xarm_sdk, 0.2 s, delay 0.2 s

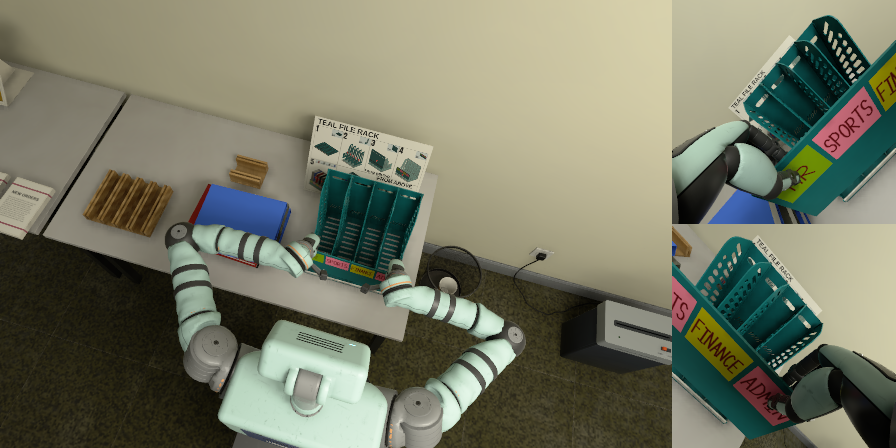R 415 -122 295, 0 0 -100, 100 -1 0, 0, tips 13 33 104, 17 43 105, 1 43 105. L 420 114 295, 0 0 -100, -100 2 0, 0, tips 13 -34 103, 18 -43 105, 2 -44 104. Base. Camera -54 -29 1523, 43 8 -90, 28 -96 5
right.set_servo_cartesian([415.2, -121.6, 295.4, 179.9, 0.0, 89.5])
right.set_gripper_position(0)
right.move_thumb(13.0, 33.2, 103.8)
right.move_index(17.4, 42.5, 105.3)
right.move_middle(1.1, 42.7, 105.4)
left.set_servo_cartesian([419.7, 114.3, 295.4, -179.9, -0.1, -91.4])
left.set_gripper_position(0)
left.move_thumb(13.1, -34.1, 103.4)
left.move_index(18.0, -43.3, 105.2)
left.move_middle(2.1, -43.9, 104.0)
base.move(0.0, 0.0, 0.0)

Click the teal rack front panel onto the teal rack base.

right.set_servo_cartesian([430.6, -124.3, 240.1, 177.3, 0.0, 91.3])
right.move_thumb(15.8, 61.2, 88.8)
right.move_index(15.9, 23.8, 94.6)
right.move_middle(4.1, 32.7, 99.4)
left.set_servo_cartesian([430.7, 113.1, 239.1, -177.0, -0.1, -90.1])
left.move_thumb(15.4, -59.1, 90.4)
left.move_index(15.5, -23.4, 94.2)
left.move_middle(4.0, -34.7, 98.8)
base.move(0.0, 0.1, 0.0)
